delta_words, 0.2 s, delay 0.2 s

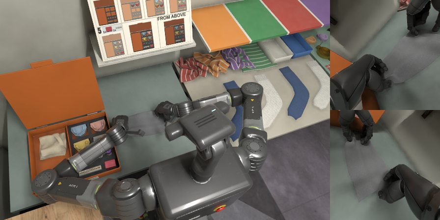R 57 1085 599, -4 100 3, -78 -5 63, 22, tips 15 22 124, 16 73 125, 6 44 74, -10 40 65, -21 39 59. L -128 1084 528, 0 100 8, 4 8 -100, 30, tips 15 -24 124, 21 -69 126, 4 -70 126, -13 -70 121, -28 -72 109. Base. Camera 1901, 6 86 51, 100 -7 0

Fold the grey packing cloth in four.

R away 2 cw 3 open 10t499492501i499504500m500500501r500500500l500500500 L down 4 tipaway 0 open 5t501505501i500500500m500500500r500500500l500500500 B500500500
